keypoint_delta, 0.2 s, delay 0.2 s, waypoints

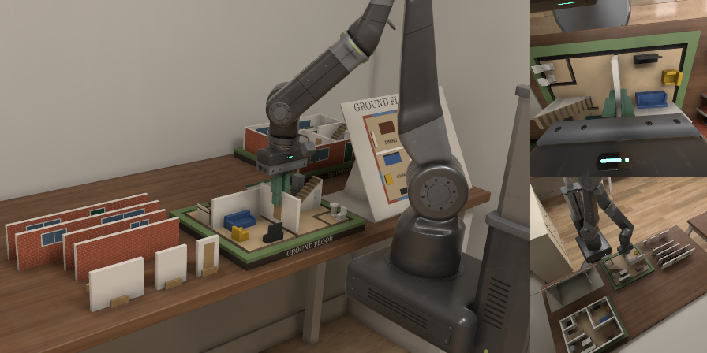R 65 569 1398, 0 100 0, -76 0 -65, 7. Base. Camera 1460, 2 35 94, 100 -6 0

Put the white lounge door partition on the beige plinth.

R500508498495500495505500505 B500500500
